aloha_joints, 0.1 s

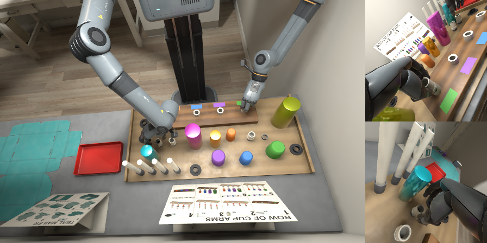R joints 86 29 -127 74 -98 68 -29, 508 -192 103, 0 0 -100, 16 -99 0, 50, tips 17 14 124, 27 80 125, 6 81 124, -16 80 121. L joints 30 85 -92 111 -49 -16 120, 391 253 109, 6 -3 -100, -87 49 -7, 22, tips 16 -26 124, 25 -65 124, 6 -64 124, -14 -43 56. Torso joints 823. Base. Camera 848 22 948, -44 -9 -89, 9 99 -14
[0.529, 1.476, -1.601, 1.929, -0.850, -0.278, 2.088, 0.23, 0.016, -0.026, 0.124, 0.025, -0.065, 0.124, 0.006, -0.064, 0.124, -0.014, -0.043, 0.056, 1.499, 0.498, -2.223, 1.295, -1.714, 1.181, -0.502, 0.52, 0.017, 0.014, 0.124, 0.027, 0.080, 0.125, 0.006, 0.081, 0.124, -0.016, 0.080, 0.121, 0.823, 0.000, 0.000, 0.000]

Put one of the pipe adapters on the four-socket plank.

[0.394, 1.460, -1.387, 1.862, -1.067, -0.089, 2.190, 0.07, 0.018, -0.042, 0.120, 0.024, -0.058, 0.122, 0.006, -0.060, 0.122, -0.014, -0.043, 0.057, 1.499, 0.499, -2.223, 1.296, -1.715, 1.181, -0.502, 0.52, 0.017, 0.014, 0.124, 0.027, 0.081, 0.125, 0.006, 0.081, 0.125, -0.016, 0.080, 0.121, 0.823, 0.000, 0.000, 0.000]
